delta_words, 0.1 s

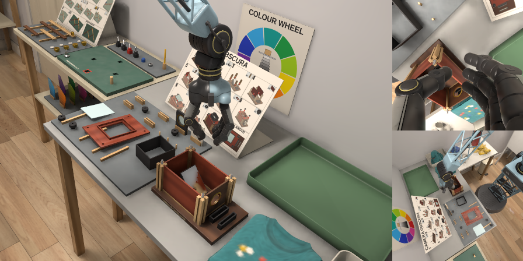R 95 597 810, 10 99 -7, 99 -10 3, 18, tips 0 -22 176, 30 20 178, 0 19 178, -30 20 178. Camera 768, 6 59 81, 100 -10 0

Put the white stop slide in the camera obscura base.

R left 5 down 5 away 48 tipaway 2 ccw 15 close 1t500500500i500501500m500500500r500500500
